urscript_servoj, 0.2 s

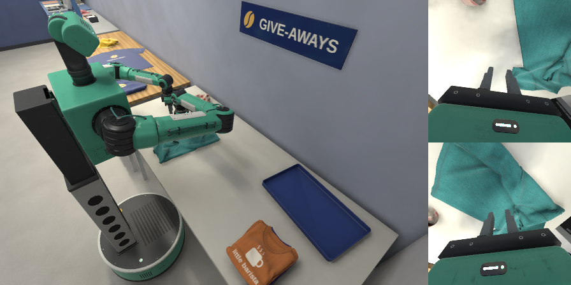R joints 79 10 -100 101 -103 81 -38, 462 64 113, 0 0 -100, -75 -66 0, 26. L joints 54 55 -70 119 68 -90 30, 477 255 119, 1 0 -100, -51 -86 0, 30. Torso joints 708. Base. Camera 3 -874 950, 43 59 -69, 80 -59 0
servoj([1.3798, 0.1789, -1.7488, 1.7710, -1.8023, 1.4050, -0.6675]) # right
rq_move(196) # right
servoj([0.9507, 0.9612, -1.2215, 2.0804, 1.1807, -1.5785, 0.5227]) # left
rq_move(186) # left
set_torso([0.708])
set_base([0.000, 0.000, 0.0000])

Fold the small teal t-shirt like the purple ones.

servoj([1.3950, 0.1723, -1.7480, 1.6818, -1.7747, 1.3891, -0.8922]) # right
servoj([0.9340, 1.0027, -1.2420, 2.1477, 1.1711, -1.5602, 0.6276]) # left
set_base([0.000, 0.000, -0.0001])
